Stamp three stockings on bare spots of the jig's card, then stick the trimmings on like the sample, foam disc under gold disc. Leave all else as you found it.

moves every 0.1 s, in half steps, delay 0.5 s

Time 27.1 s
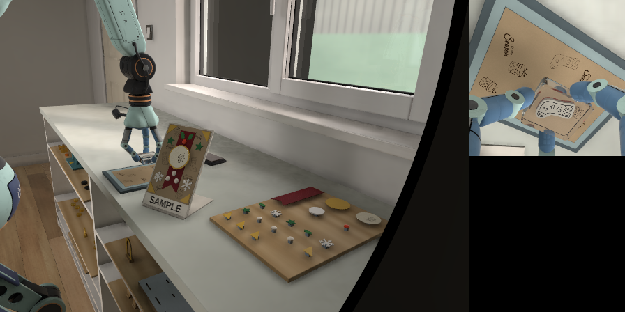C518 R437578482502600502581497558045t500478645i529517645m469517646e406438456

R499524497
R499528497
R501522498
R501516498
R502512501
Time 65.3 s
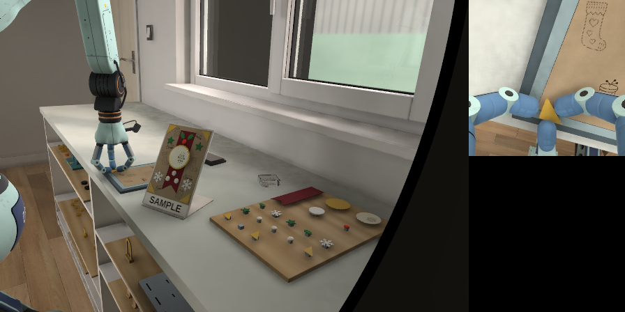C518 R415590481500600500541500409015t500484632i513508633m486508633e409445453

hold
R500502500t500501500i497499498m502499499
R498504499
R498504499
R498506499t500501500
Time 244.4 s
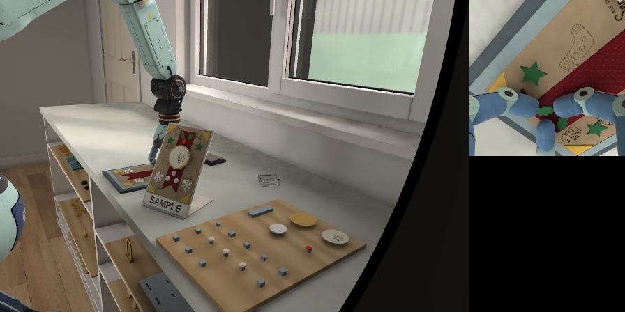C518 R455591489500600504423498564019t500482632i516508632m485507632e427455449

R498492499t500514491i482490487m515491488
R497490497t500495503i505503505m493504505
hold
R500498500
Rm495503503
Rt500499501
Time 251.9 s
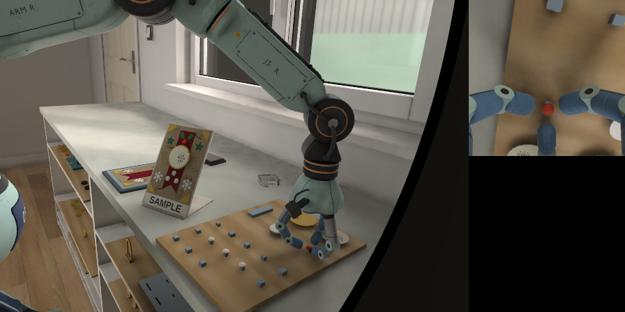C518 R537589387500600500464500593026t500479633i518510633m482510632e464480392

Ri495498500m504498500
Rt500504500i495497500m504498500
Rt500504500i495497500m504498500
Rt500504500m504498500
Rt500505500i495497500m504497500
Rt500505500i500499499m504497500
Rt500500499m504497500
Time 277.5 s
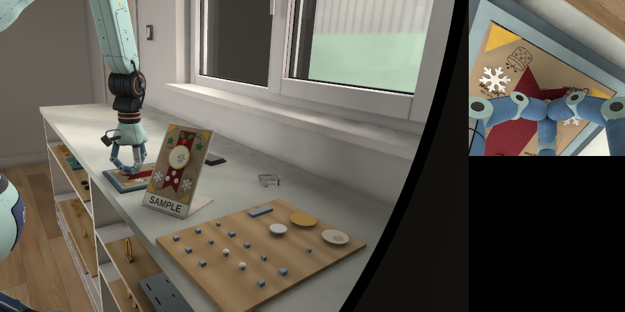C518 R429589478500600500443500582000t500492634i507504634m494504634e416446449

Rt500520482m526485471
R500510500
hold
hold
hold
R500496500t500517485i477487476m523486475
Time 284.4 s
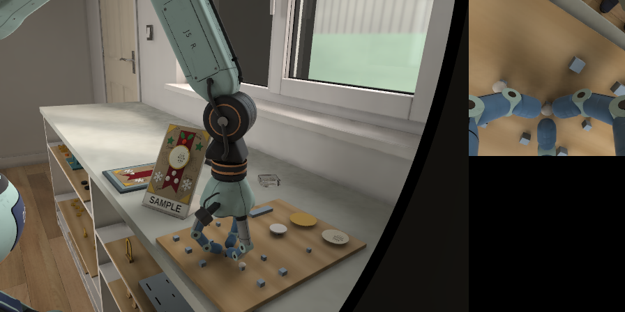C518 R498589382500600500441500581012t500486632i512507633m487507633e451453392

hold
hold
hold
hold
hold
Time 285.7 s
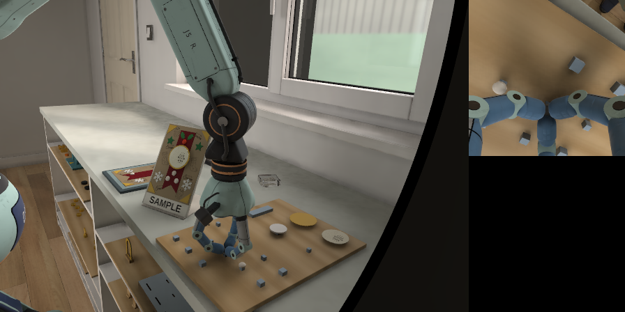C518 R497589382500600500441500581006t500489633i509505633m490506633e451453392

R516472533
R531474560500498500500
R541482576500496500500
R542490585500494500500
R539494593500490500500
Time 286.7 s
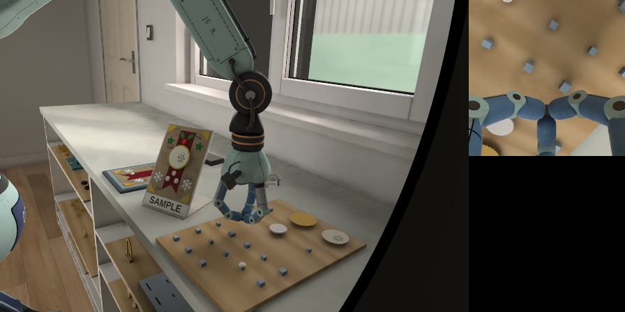C518 R507581401500600500438500578006t500489633i509505633m490506633e450452401

R498500601503480499500
R489502602502482501500
R478502603500482500500
R469500599501480498500
R458498598502482501500
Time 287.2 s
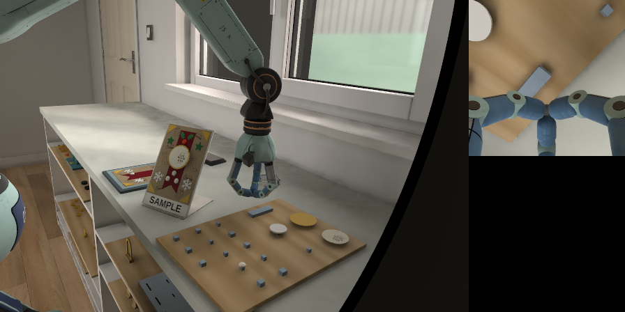C518 R512581429500600499426500568006t500489633i509505633m490506633e451458414

R453498594502484501500
R447500587500486500500
R439500582500488500500
R431500579502490501500
R424502575502494501500
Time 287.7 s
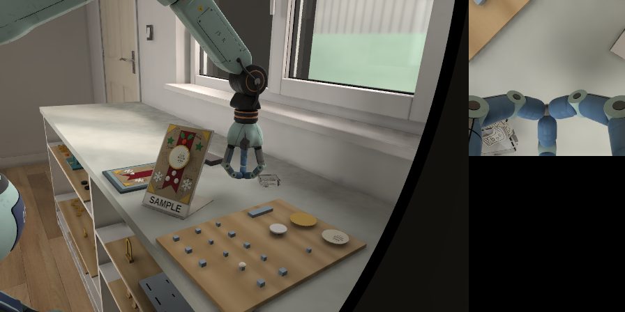C518 R507581457500600500415501553006t500489633i510505634m490506633e448461428

R419500565
R411496557
R407498545
R403500533
R398502517
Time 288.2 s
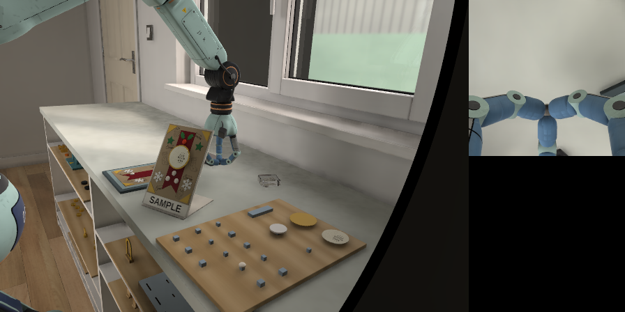C518 R490581480500600500410500543006t500489633i510505634m490506633e440460440

R399502498
R405504474
R414504456
R425502443
R436500436
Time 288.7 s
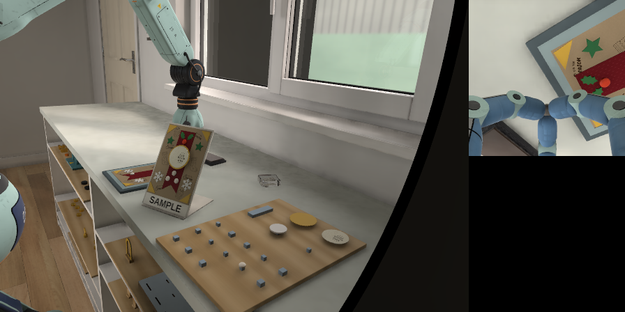C518 R464581493501600500410500543006t500489633i510505634m490506633e429455448

R450508437
R463520449
R476530466
R486532480
R495526492
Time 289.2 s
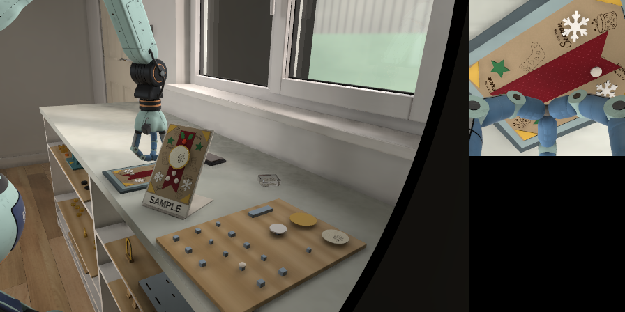C518 R440582483501600500410500543006t500489633i510505634m490506633e418445446

R498518499
hold
R500502500
hold
hold
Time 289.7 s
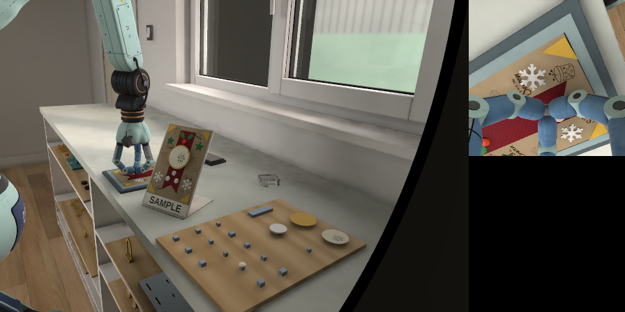C518 R433588473500600500410500543006t500489633i510505634m490506633e418444445

R500502500
R500506500t500502498i496499498m503497498
R500506500
R500504500
R500504500
hold
R500504500
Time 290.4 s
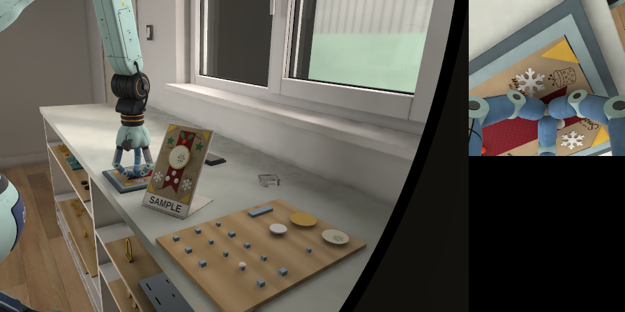C518 R433590473500600500410500543006t500489633i510505634m490506633e419445446

hold
hold
R500500500
hold
hold
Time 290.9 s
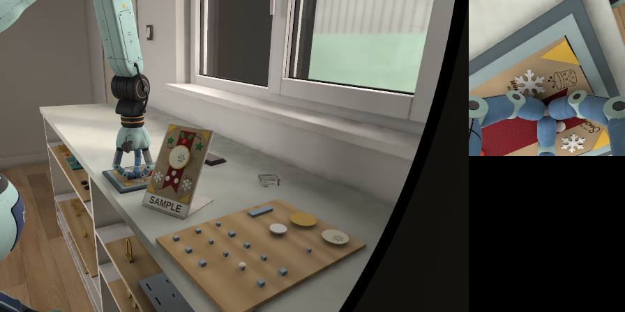C518 R433591473500600500410500543006t500489632i509506633m490506633e419446447

hold
Rt500502499i497498499m503499498
Rt500501499i499499499m501499499
Rt500499500i501500500m499500500
Rt500497500i503502500m497502500
Rt500495500i505503500m495503500
Rt500494500i507504500m495503500
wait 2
Rm499501500
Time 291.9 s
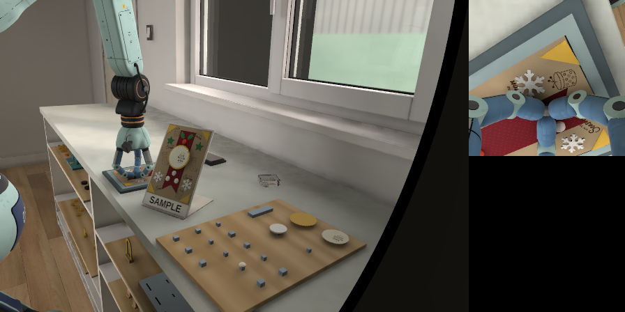C518 R433591473500600500410500543007t500489632i509505633m490506633e419446447

Rt500499501
R501500498
R501496498i500500499
R500492500
R500492500
hold
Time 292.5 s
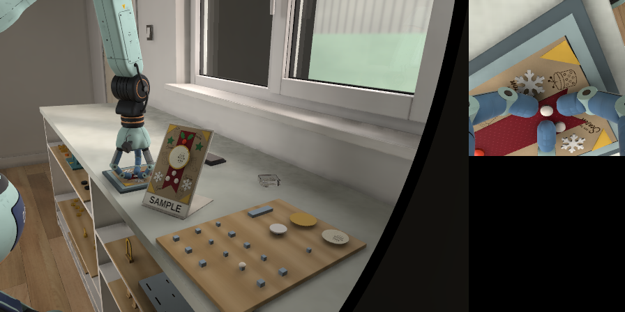C518 R433591473500600500410500543021t500482632i516510633m484509633e419446447

hold
Rt500504500i497498501m503498500
Rt500505500i496498501m505497500
Rt500505500i496497500
Rt500505500i495497500m505497500
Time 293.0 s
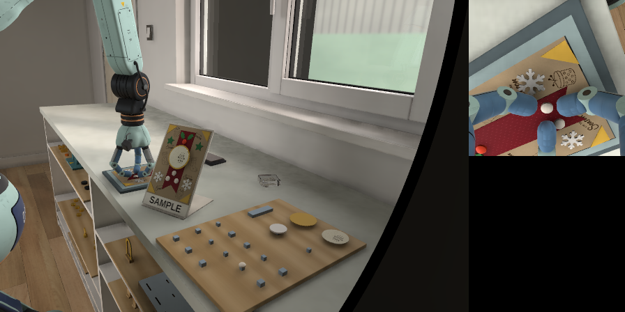C518 R433590472500600500410500543022t500481633i516510632m484509633e419445446

Rt500505500i495497500m505497500
Rt500505500i495497500m505497500
Rt500505499i495497499m505497499
Rt500505499i495497499m505497499
Rt500502499i497499498m503499498
R499502502t500508494i489494491m511494491
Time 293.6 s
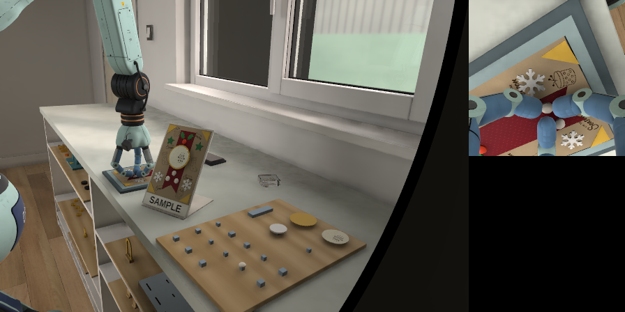C518 R433590472500600500410500543011t500487633i512507633m489506633e419445446

R499504504t500515488i481489481m520488481
R499506504t500521481i474485470m526484470
R499508502
R500508500t500519483i475486473m524485473
R500510500
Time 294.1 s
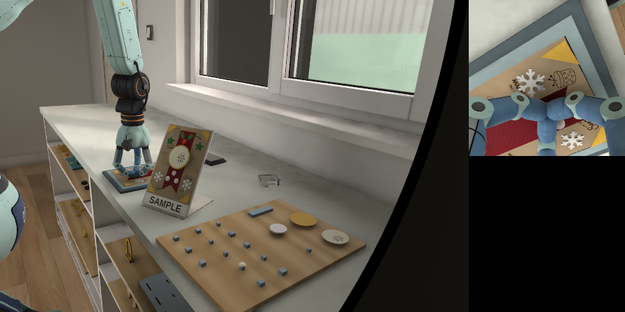C518 R433590472500600500410500543000t500492633i507504633m493504633e419445446

R500512500
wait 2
R499496497t500517485i477487475m522486475
R502478501t500507492i487493487m512492487
R515456518500502500500t500492500i503503498m495502498
R531446539t500485502i512508501m486507501
R549464560500502500500
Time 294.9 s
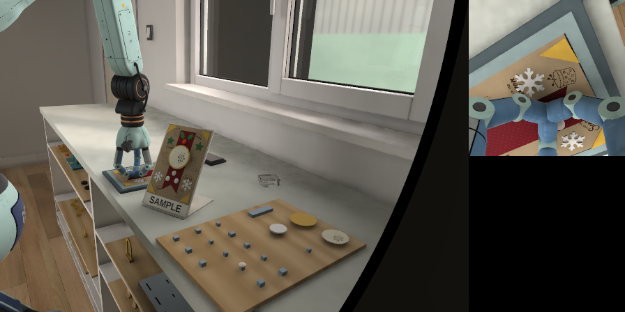C518 R432591473500600500410500543000t500494631i506503631m496504631e419446447

R563488574500502500500t500491502
R577502570500504500500t500497500
R589502555
R599500531500502500500
R603498509501504498500
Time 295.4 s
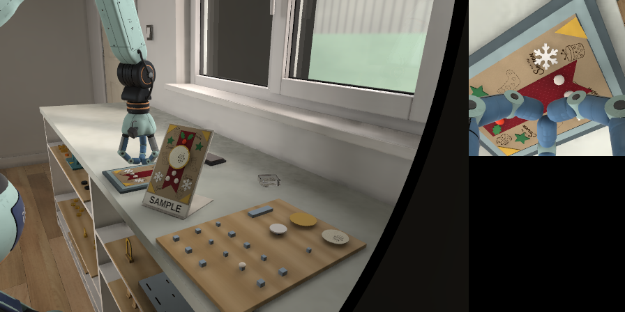C518 R437581479500600500410500544012t500484632i511506631m489506631e417442444

R598494488501504498500
R593494472501504498500
R591498459
R593500448501504498500
R588500438
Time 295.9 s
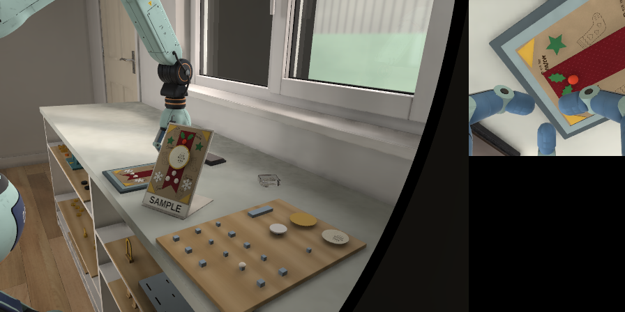C518 R461581493499600499411500546026t500479633i518510633m482510633e425452448

R581498429500504500500
R571500419500504500500
R568502412501504498500
R560500409499504497500
R553500411498504499500
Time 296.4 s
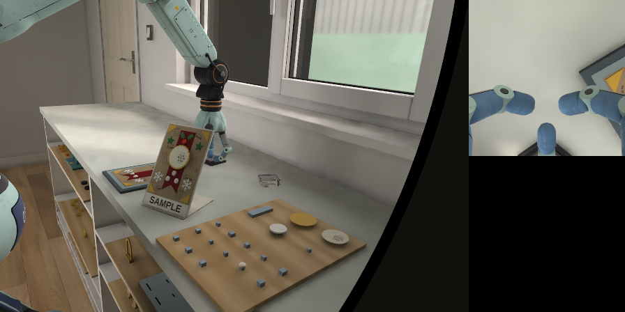C518 R487580483500600500413500550026t500479633i518510633m482510633e436458443

R546500408500504500500
R538500407500504500500
R532500405498504499500
R528500406498504499500
R521498401500504500500
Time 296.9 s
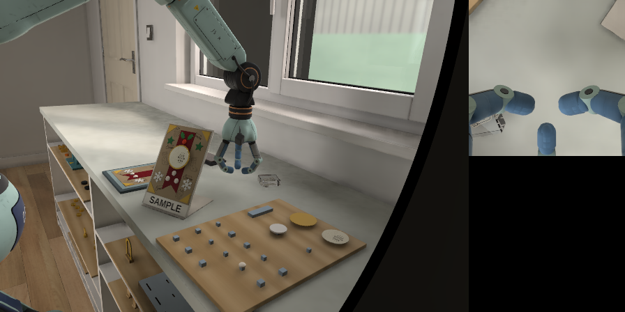C518 R506580459500600500415500553026t500479633i518510633m482510633e446461431

R513498398500504500500
R509502397498504499500
R504506401498504499500
R494504398
R483500394500504500500
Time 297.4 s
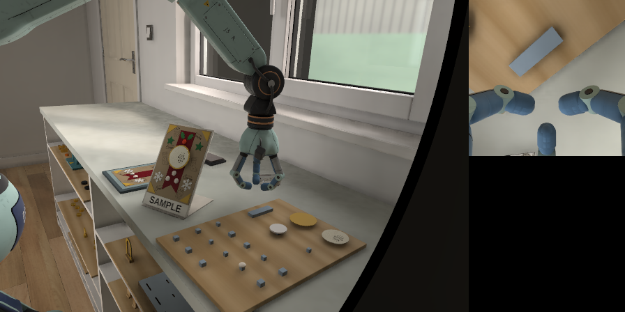C518 R515580433500600500417500556026t500479633i518510633m482510633e451460418

R473498397
R467496403498502499500
R467496407498502499500
R468500416499504502500
R474500431
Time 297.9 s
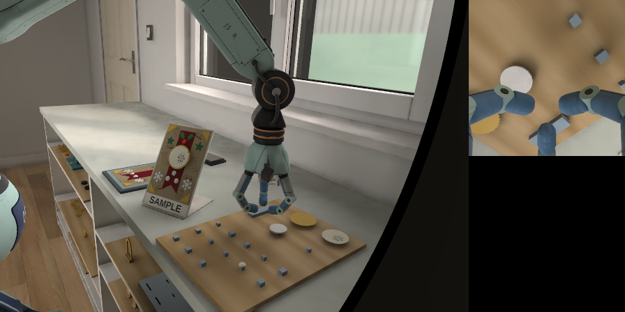C518 R516581405500600500419500559026t500479633i518510633m482510633e453458405

R477500445498502499500
R483502464498502499500
R491506478
hold
R499502497
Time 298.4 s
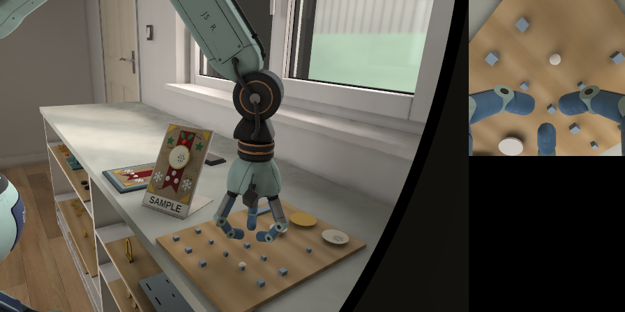C518 R507580379500600501421499561026t500479633i518510633m482510633e451453392

hold
hold
R500512500
R500524500
R500532500
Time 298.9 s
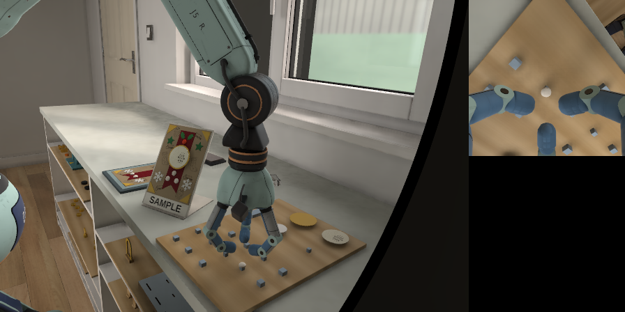C518 R504581372500600500421500562026t500479633i518510633m482510633e450452387

R500532500
R502526501
R502516501
R502508501
hold
hold
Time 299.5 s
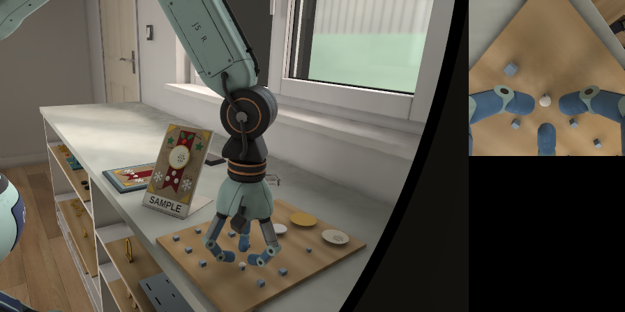C518 R504586372500600500421500562026t500479633i518510633m482510633e452455387

hold
Rt500506500i496498500m504498500
hold
Ri496498500m504498500
Rt500504500i496497500m504498500
Rt500504500i496497500m504498500
Rt500504500i496497500m504497500
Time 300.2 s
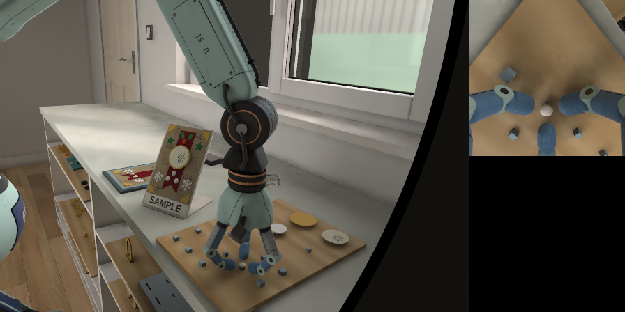C518 R505589372500600500421500562026t500479633i518510633m482510633e454458386

Rt500505500i495498500m504497500
Rt500505500i495498500m504497500
Rt500500499i495498500m505498500
Rt500501499i498499499m502499499
Rt500503497i496498496m504498496
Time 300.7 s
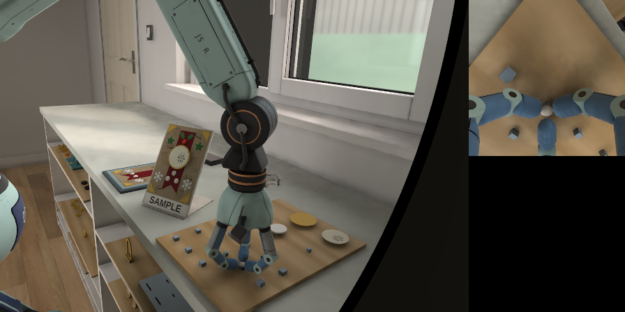C518 R505589372500600500421500562013t500487633i513507633m487508633e454457386

Rm503499496
Rt500503498
hold
hold
Ri497498498
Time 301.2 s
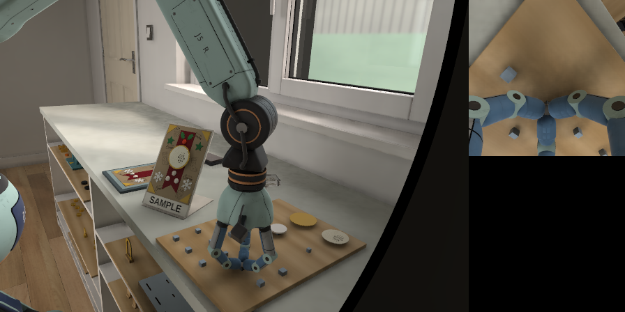C518 R505589372500600500421500562006t500489633i509505634m490505634e454457386

R500498500
hold
hold
R499498497
hold
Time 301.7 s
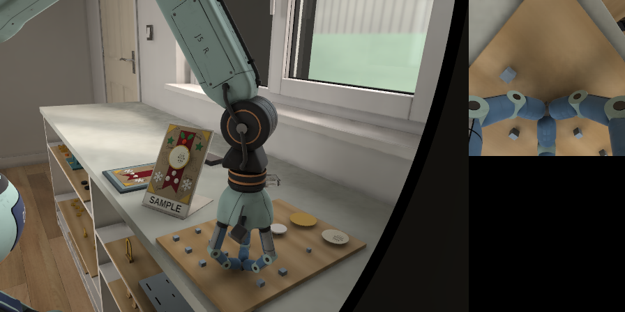C518 R505589372500600500421500562006t500489633i509506633m490506633e454457386

R500498500
R502496501
R501484503
R503472510
R512470536
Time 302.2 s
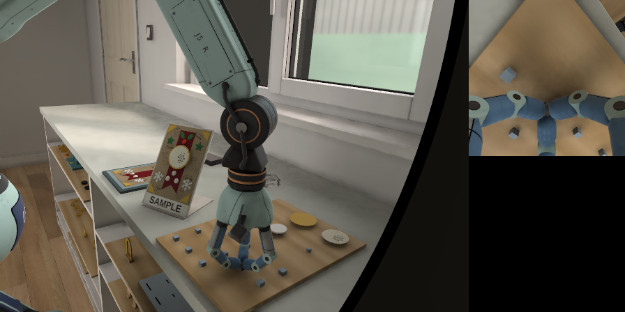C518 R504589372500600500421500562006t500489633i510506633m490506632e453457386

R526474565
R533488584
R536498594
R536500600502498501500
R532498599t500502499i496497497m503498498
